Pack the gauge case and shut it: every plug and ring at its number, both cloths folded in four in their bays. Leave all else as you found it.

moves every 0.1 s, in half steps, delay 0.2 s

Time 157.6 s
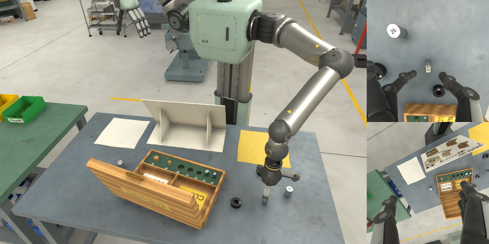C537 R439577515500600500584500445126t500425645i523574647m500574647r477574647e444512591 L569710403500600500457500410046t500532645i523398629m500469647r477398629e617593439

L499522502t500497500m500505499r500501501
L500520503t500492498i500505504m500512497r500504503
L502520501t500498500i500499500m500502500r500499500
L502520501t500496499i500500501m500505499r500500501
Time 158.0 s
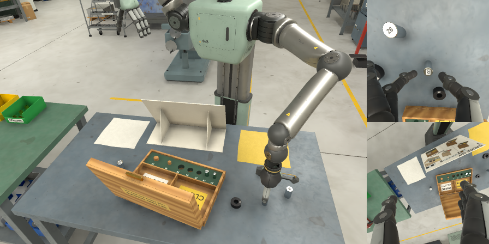C537 R439577515500600500584500445126t500425645i523574647m500574647r477574647e444512591 L568714403500600500457500410041t500530645i523398629m500472646r477398629e615595439

L500512503t500501501i500497498m500496501r500498499
hold
hold
Lt500499500m500501500
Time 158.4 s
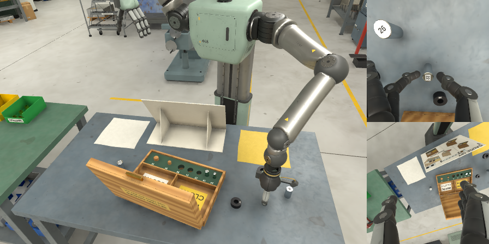C537 R439577515500600500584500445126t500425645i523574647m500574647r477574647e444512591 L569718403500600500457500410033t500527644i523398630m500476646r477398629e614597439

Lt500495500m500504500
hold
Lt500495500m500504500
Lt500495500m500504500
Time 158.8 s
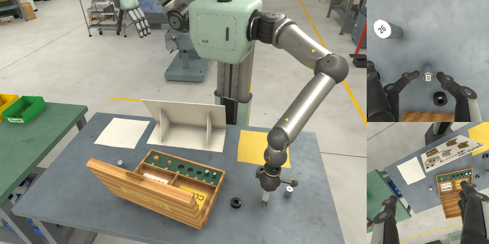C537 R439577515500600500584500445126t500425645i523574647m500574647r477574647e444512591 L569718403500600500457500410032t500526645i523397629m500476646r477398629e614597439

Lt500495500m500504500
Lt500495500m500504500
Lt500495500m500504500
Lt500499500m500504500
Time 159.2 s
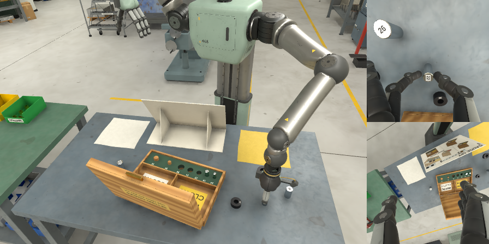C537 R439577515500600500584500445126t500425645i523574647m500574647r477574647e444512591 L569718403500600500457500410021t500520645i523397629m500481646r477398629e614597439

Lt500499500m500501500
Lt500493498i500502501m500509497r500501501
Lt500487495i500505504m500518493r500504504
Lt500484493i500506505m500523490r500507506
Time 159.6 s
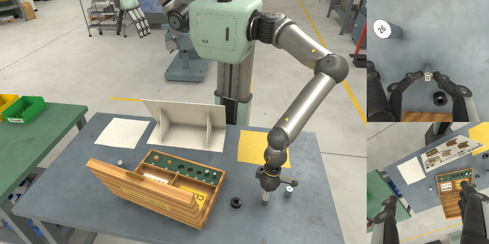C537 R439577515500600500584500445126t500425645i523574647m500574647r477574647e444512591 L569717403500600500457500410019t500519645i523398630m500483646r477398629e614597439

Li500506505r500507506
Lt500484494i500506505m500523490r500507505
Li500507505r500507505
Li500507504r500505504
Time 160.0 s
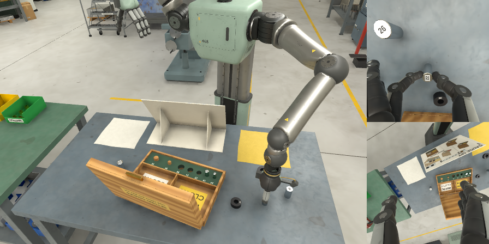C537 R439577515500600500584500445126t500425645i523574647m500574647r477574647e444512591 L569718403500600500457500410016t500517644i523405635m500483646r477406636e614597439

Li500507504r500506504
Li500507504m500524489r500504502
L499494502i500507504r500501500
L499480502i500507504
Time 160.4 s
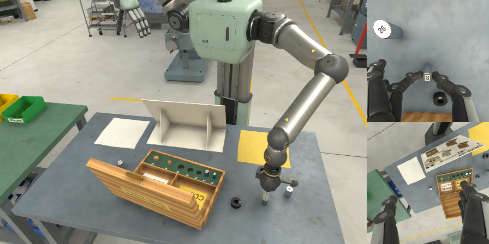C537 R439577515500600500584500445126t500425645i523574647m500574647r477574647e444512591 L569718403500600500457500410016t500517645i523413640m500483646r477413641e614597439

L497460500
L497440500i500504502
L492426501
L478432514
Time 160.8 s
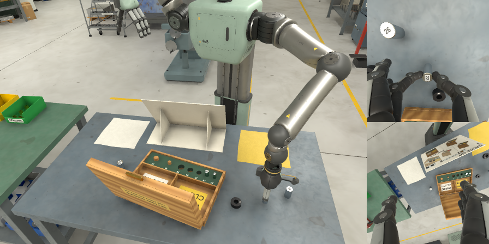C537 R439577515500600500584500445126t500425645i523574647m500574647r477574647e444512591 L568710403500600500457500410016t500517645i523420645m500483646r477416643e617593439

L458450527501500498500
L444472536
L435488539e456494486
L430496543
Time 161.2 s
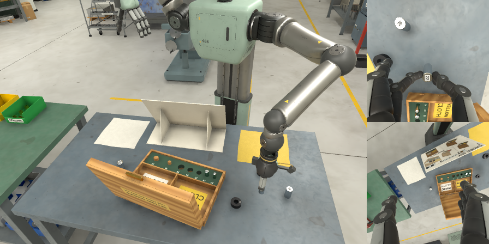C537 R439577515500600500584500445126t500425645i523574647m500574647r477574647e444512591 L562700406500600500457500410016t500517645i523422645m500483646r477416643e617589439

L430498543
L431498544
L432496542
L434498544
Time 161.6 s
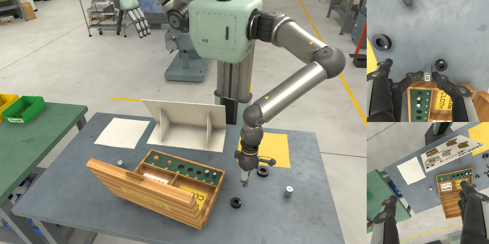C537 R439578515500600500584500445126t500425645i523574647m500574647r477574647e443511591 L547700415501600500457500410016t500517645i523422645m500483646r477416643e608589436

L436500545
L435496542e439502493
L435494542
L435494542
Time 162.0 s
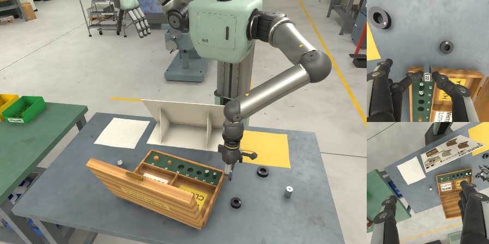C537 R439577515500600500584500445126t500425645i523574647m500574647r477574647e443511591 L533700424500600500457500409016t500517645i523422645m500483646r477416643e597591435

L435496542
L436496540
L435496542
L436498540
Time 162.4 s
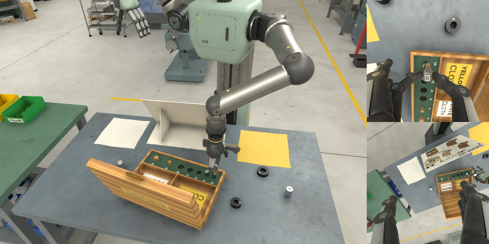C537 R439577515500600500584500445126t500425645i523574647m500574647r477574647e444512591 L517699434501600500457500410016t500517645i523422645m500483646r477416643e581592434

L443504538
L457522528
L472540519
L489538509e474520508
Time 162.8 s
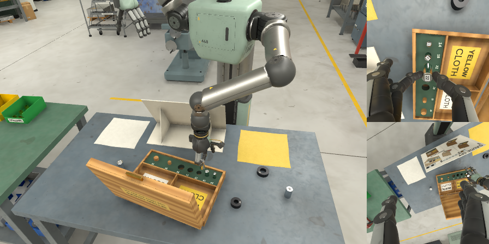C537 R439577515500600500584500445126t500425645i523574647m500574647r477574647e444512591 L505700441501600500457501410016t500517645i523422645m500483646r477416643e571594436

L498526503
L502510501
hold
hold
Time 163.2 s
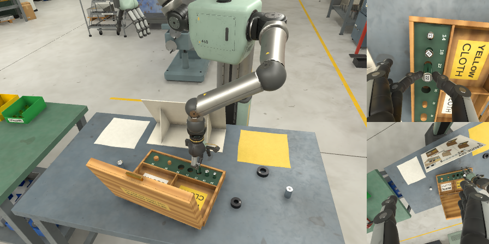C537 R439578515500600500584500445126t500425645i523574647m500574647r477574647e444512591 L502708442501600500457501410016t500517645i523422645m500483646r477416643e565599438

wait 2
L502498501
L503500500501500498500
L503502500503500500500
L503502500503500500500
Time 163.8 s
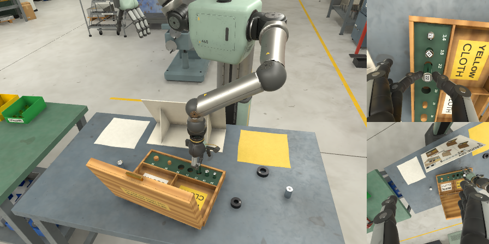C537 R439577515500600500584500445126t500425645i523574647m500574647r477574647e444512591 L502708442500600500457500410016t500517645i523422645m500483646r477416643e566599438

L503500500
hold
L502502501
L502506501
